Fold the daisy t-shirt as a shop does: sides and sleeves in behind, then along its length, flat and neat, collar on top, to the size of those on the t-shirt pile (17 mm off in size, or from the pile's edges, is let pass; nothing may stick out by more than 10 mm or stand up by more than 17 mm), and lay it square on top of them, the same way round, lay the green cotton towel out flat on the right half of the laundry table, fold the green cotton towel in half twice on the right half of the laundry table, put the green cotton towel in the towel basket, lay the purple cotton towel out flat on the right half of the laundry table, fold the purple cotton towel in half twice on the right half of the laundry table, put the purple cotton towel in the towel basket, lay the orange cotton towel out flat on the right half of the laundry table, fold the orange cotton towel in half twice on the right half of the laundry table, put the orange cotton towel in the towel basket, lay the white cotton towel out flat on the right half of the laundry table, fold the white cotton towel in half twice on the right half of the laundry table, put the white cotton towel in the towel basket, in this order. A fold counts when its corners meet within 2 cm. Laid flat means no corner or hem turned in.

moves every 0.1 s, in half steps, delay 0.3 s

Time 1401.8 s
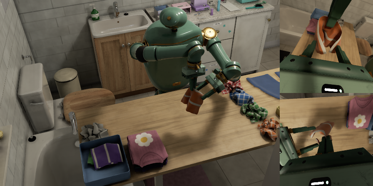C537 R550730550497599486409491460002e490694590 L559742555417550476472499596066e623758623

L499498502500500500497
hold
L499498502500500500497
hold
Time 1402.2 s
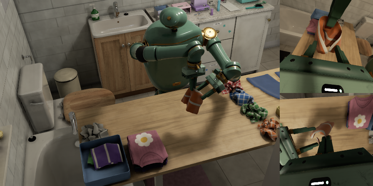C537 R550730550497599486409491460002e490694590 L560742554417550476472500596060e623759623

L500500500500500500497
hold
L501498502500500500497
hold
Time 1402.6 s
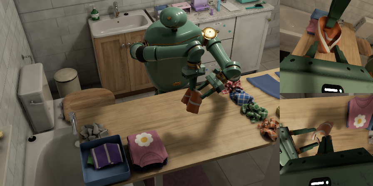C537 R550730550497599486409491460002e490694590 L559742555417550476472499596054e623758623

hold
hold
hold
hold
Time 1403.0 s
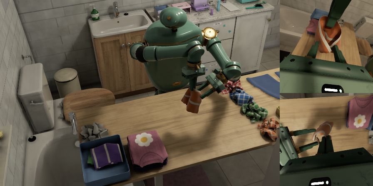C537 R550730550497599486409491460002e490694590 L560742555417550476472499596048e623758623

hold
L498500501500500500497
L498500501500500500509
L499498502500500500497
L501498502
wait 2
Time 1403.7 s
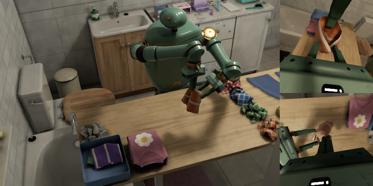C537 R550730550497599486409491460002e490694590 L559742554417550476472499596047e623758623

hold
hold
hold
L499498502500500500505
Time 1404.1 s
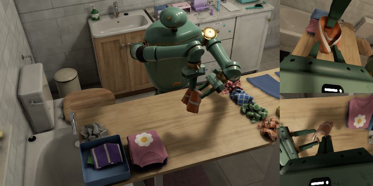C537 R550730550497599486409491460002e490694590 L560742555417550476472499596043e623758623

hold
L500498500500500500497
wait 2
L499500502
hold
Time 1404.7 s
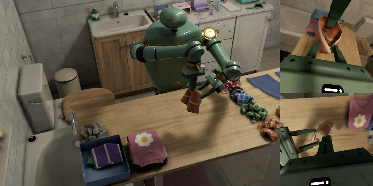C537 R550730550497599486409491460002e490694590 L559742554417550476472499596045e623758623

hold
hold
L501498502
hold
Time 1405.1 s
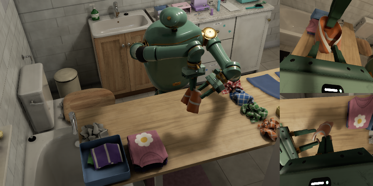C537 R550730550497599486409491460002e490694590 L559742555417550476472499596045e623758623

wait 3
L501498504500500500540
L504496505500500500540
L504496505500500500540
L503496503500500500532
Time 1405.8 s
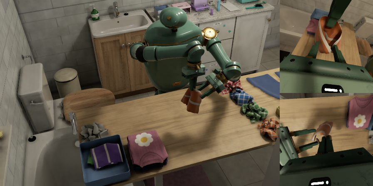C537 R550730550497599486409491460002e490694590 L560742555417550476472499596045e623758623

hold
L501498502
hold
hold
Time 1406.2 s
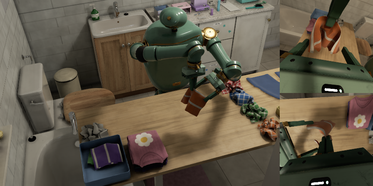C537 R550730550497599486409491460002e490694590 L560742555417550476472499596110e624758623

hold
hold
hold
R499498502501502502500
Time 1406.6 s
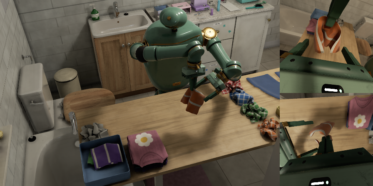C537 R550730550497599486409491460002e490694590 L560742555417550476472499596110e624758623

hold
R501498502499504504500
R501500502499504504500
R501498502499504504500
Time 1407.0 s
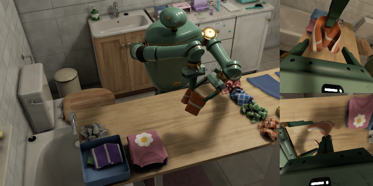C537 R550730550496599486409491461002e490694590 L560742555417550476472499596110e624758623

R500498500499504504500
R500498500499504504500
R501498502499504502500
R498498501499504502500
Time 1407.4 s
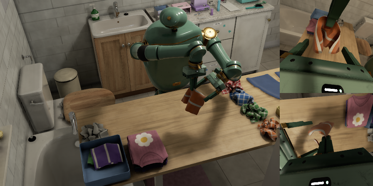C537 R550730550493599486408488463002e492694591 L560742555417550476472499596110e624758623

R498500501499504502500
hold
R501498502501500502500
hold
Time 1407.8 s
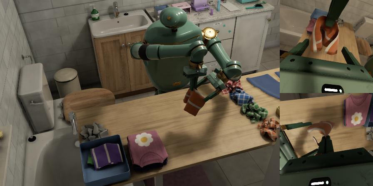C537 R550730550490598486407485467002e494693592 L560742555417550476472499596110e624758623

hold
hold
hold
hold
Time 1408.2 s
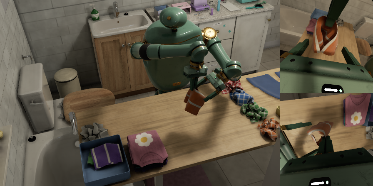C537 R550729550489598486407485467002e495693592 L560742555417550476472499596110e624758623

hold
hold
hold
hold
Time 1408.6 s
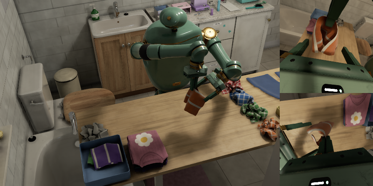C537 R550730550489598486407485467002e495693592 L560742555417550476472499596110e624758623

hold
hold
hold
hold
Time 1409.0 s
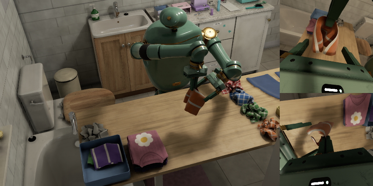C537 R550730550489598486407485467002e495693592 L560742555417550476472499596110e624758623

hold
hold
hold
hold
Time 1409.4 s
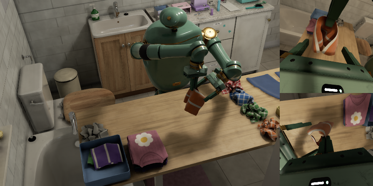C537 R550730550489598486407485467002e495693592 L560742555417550476472499596110e624758623

hold
hold
hold
hold
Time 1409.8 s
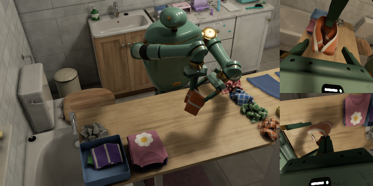C537 R550730550489598486407485467002e495693592 L560742555417550476472499596110e624758623

hold
hold
hold
hold
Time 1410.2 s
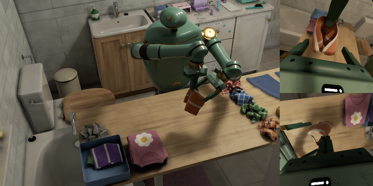C537 R550730550489598486407485467002e495693592 L560742555417550476472499596110e624758623

hold
L494498500
L487500497
L482502495
L479504493
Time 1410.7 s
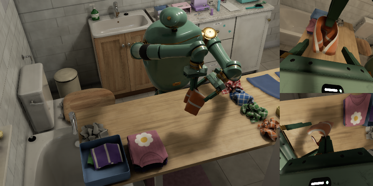C537 R550730550489598486407485467002e495693592 L560742555417550476472499596110e624758623

L479504491
L479504493
L482502495
L487502497
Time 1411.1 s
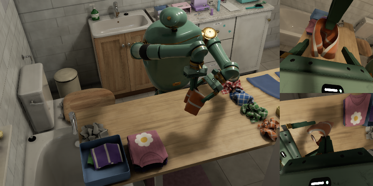C537 R550730550489598486407485467002e495693592 L556742554417550476472499596110e622758622

hold
hold
hold
hold
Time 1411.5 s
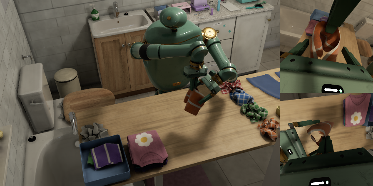C537 R550730550489598486407485467002e495693592 L553743553417550476472499596110e619758621

L502500499499500498496
L505500496
L507498494500500500496
L507496494
L505496496500500500496
L505498496
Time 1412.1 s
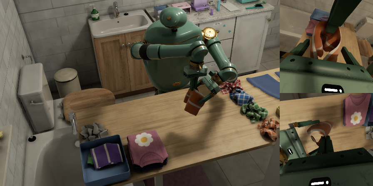C537 R550730550489598486407485467002e495693592 L554743552417551476472499596106e619758621

L507498496498500501496
L507496496
L504498499500500500496
hold
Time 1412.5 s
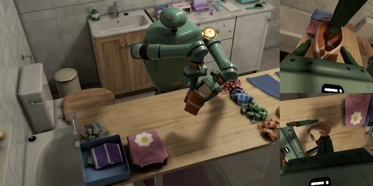C537 R550730550489598486407485467002e495693592 L555743551417550476472499596098e619757621

L501498502500500500496
hold
L500498500500500500496
L498498501
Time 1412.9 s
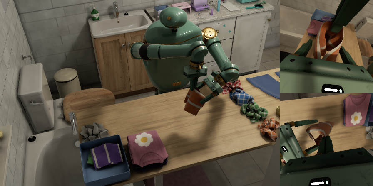C537 R550730550489598486407485467002e495693592 L556743550417550476472499596090e619756620

L499498502500500500496
hold
hold
hold
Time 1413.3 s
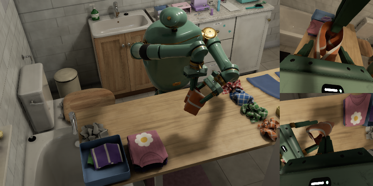C537 R550730550489598486407485467002e495693592 L556743550417550476472499596082e619756620

hold
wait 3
L503498497500500500496
L509498493
L510496493500500500496
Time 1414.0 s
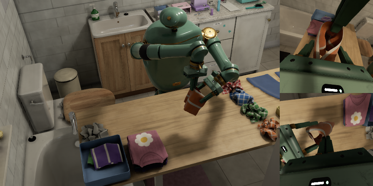C537 R550730550489598486407485467002e495693592 L556743550417550476472499596078e619756620

L509496495
L505496496500498500496
L502498499
L501500502500500500496
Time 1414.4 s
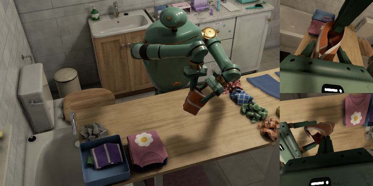C537 R550730550489598486407485467002e495693592 L558742549417550476472499596070e619755620

hold
L500498500500500500496
L502498499
L505498496500500500496
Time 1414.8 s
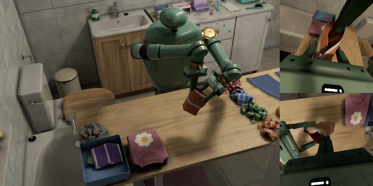C537 R550730550489598486407485467002e495693592 L558742548417550476471499596062e620755620

L509498495
L509496495500500500496
hold
L502498499498500501496
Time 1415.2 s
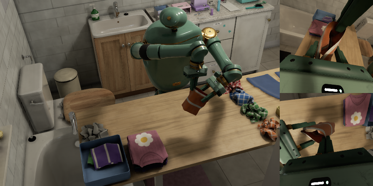C537 R550730550489598486407485467002e495693592 L559742548417550476471499596054e620754620

Le493504498
L501498502499500498496
L499498502
L499498502500500500497
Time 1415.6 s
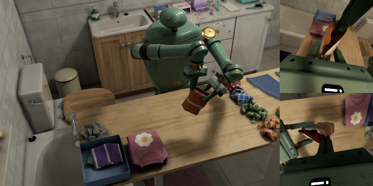C537 R550730550489598486407485467002e495693592 L560742547417550475471499596046e620754620

hold
hold
hold
hold
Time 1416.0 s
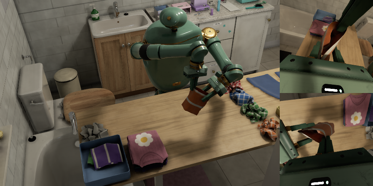C537 R550729550489598486407485467002e495693592 L560742547417550476471499596039e619754620

hold
L500498500500500500504
hold
L499498502500500500497
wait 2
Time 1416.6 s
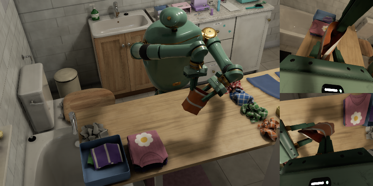C537 R550730550489598486407485467002e495693592 L560742547417550476471499596043e619754620

hold
hold
hold
R501500502499500498500 L501500502500500500496
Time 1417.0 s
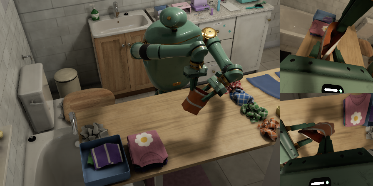C537 R550730550489598486407485467002e495693592 L560742547417550476471499596040e619754620

R501500502499502496500 L501500504
R499498502498502494500 L500500506500500500496
R499498502498500494500 L498498509
R498498501498500494500 L496498509
R498500501498502494500 L496498509
